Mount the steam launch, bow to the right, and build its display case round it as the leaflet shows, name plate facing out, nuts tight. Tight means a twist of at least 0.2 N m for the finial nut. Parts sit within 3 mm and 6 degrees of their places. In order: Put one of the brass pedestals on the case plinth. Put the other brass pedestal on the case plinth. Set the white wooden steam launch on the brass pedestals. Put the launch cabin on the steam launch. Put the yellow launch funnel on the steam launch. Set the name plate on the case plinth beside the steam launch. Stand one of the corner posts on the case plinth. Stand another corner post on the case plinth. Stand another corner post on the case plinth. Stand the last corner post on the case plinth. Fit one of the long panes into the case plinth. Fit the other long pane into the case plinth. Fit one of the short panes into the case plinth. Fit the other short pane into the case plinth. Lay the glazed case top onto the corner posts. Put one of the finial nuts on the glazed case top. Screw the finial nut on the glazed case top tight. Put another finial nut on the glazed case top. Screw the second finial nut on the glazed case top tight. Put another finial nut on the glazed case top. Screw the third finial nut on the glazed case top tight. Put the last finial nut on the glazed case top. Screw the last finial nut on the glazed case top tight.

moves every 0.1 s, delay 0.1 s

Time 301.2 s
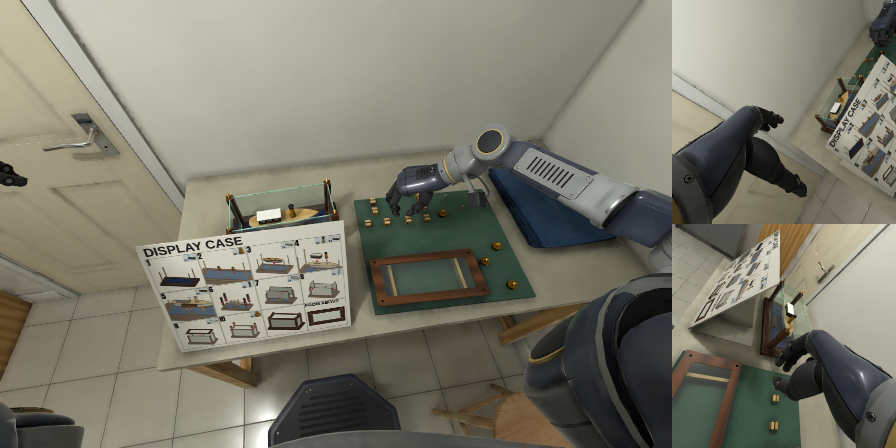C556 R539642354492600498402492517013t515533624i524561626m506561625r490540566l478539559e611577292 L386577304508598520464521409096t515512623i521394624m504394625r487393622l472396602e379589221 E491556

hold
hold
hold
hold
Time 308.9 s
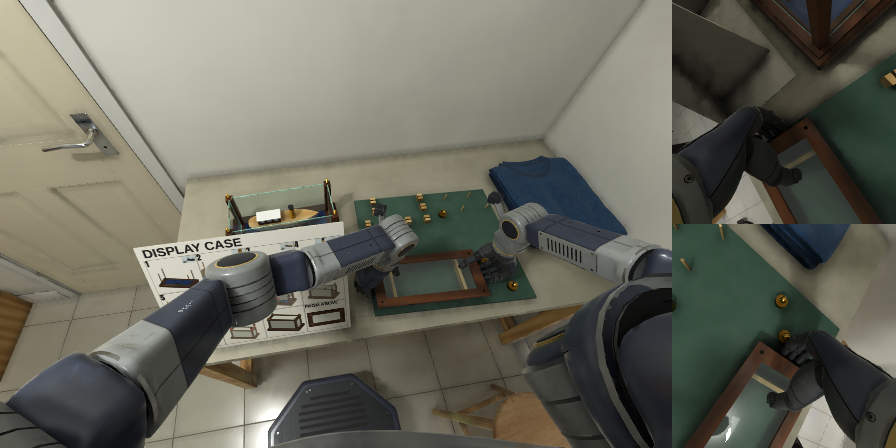C556 R591684337451587494586550511065t515507624i521587625m504588625r487588622l473588610e616581276 L529685329550587506586450510066t515493625i521412626m504413625r488412622l473412610e463606291 E491556

R499501498 L500499499
R498500498e499498504 L501499499
R496499499 L502499499
R495498499 L504499499
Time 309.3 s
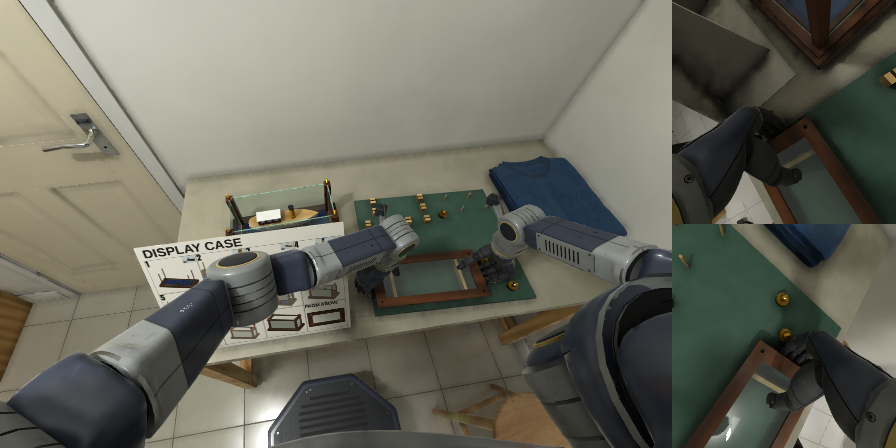C556 R591685337451587494586550511066t515507624i521587625m504588625r487588622l473588610e616581276 L529685330550587506586450510066t515493625i521412626m504413625r488412622l473412610e464606291 E491556

R494498498 L504498500
R494497498 L504497499
R495496498 L502496499
R497493499 L501494499
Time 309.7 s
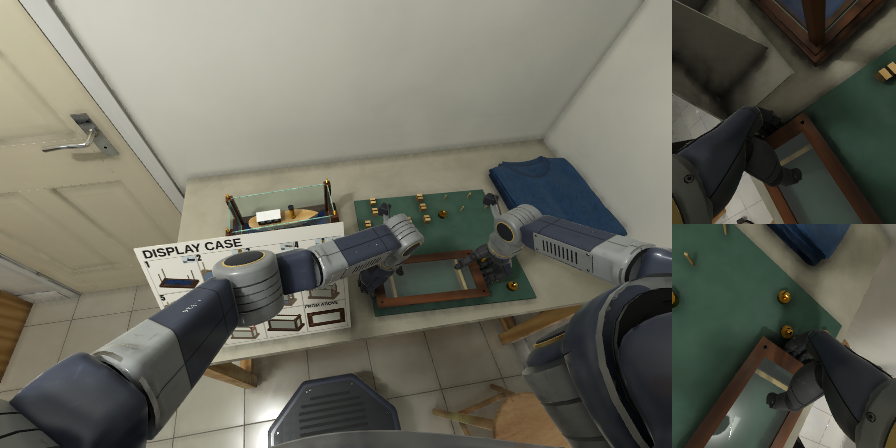C556 R589684336451587494586550511066t515507624i521588625m504588625r487588622l473588610e616581277 L531684330549587506586450510066t515493625i521412626m504413625r488412622l473412610e466605291 E491556

R498490499 L500490499i500501500
R498488499r500499499 L499487499r500501500
R499487499 L499486499i500502500
R499487499 L500487499
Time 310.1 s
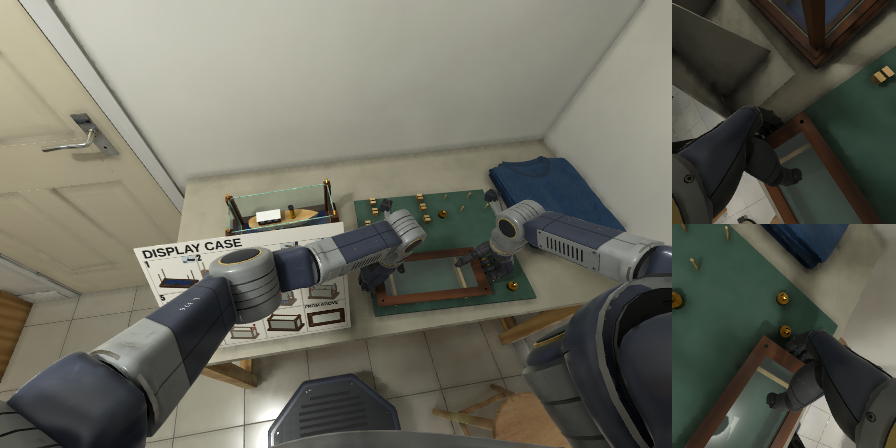C556 R588680336451587494586549511066t515506624i521588625m504588625r487588621l473588610e617579276 L532680330550587506586450510066t515494625i521412626m504413625r488411622l473412610e465604292 E491556

R499490498i500498500r500499500 L499490499r500501500
R499493499 L499494499
R499496499 L500497499
hold
